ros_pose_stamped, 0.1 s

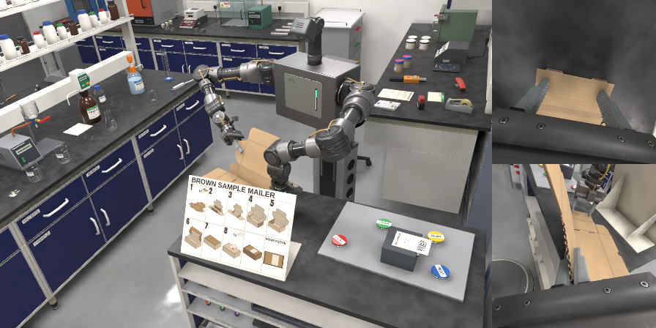R 383 -162 1018, 20 89 -42, 87 3 49, 3. L 483 177 905, 0 0 -100, 100 2 0, 80. Base. Camera 1415 1117 1995, -53 -65 -54, -73 68 -9
right_pose: {position: {x: 0.3828, y: -0.1625, z: 1.0178}, orientation: {x: -0.486, y: -0.687, z: -0.500, w: 0.205}}
right_gripper: {position: 0.0027}
left_pose: {position: {x: 0.4833, y: 0.1773, z: 0.9049}, orientation: {x: 0.702, y: 0.713, z: 0.000, w: 0.002}}
left_gripper: {position: 0.0801}
base: {forward: 0.0000, left: 0.0000, turn_left: 0.000}

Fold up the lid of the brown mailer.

right_pose: {position: {x: 0.3822, y: -0.1621, z: 1.0150}, orientation: {x: -0.470, y: -0.693, z: -0.516, w: 0.183}}
right_gripper: {position: 0.0041}
left_pose: {position: {x: 0.4831, y: 0.1774, z: 0.8988}, orientation: {x: 0.705, y: 0.709, z: -0.001, w: 0.002}}
left_gripper: {position: 0.0802}
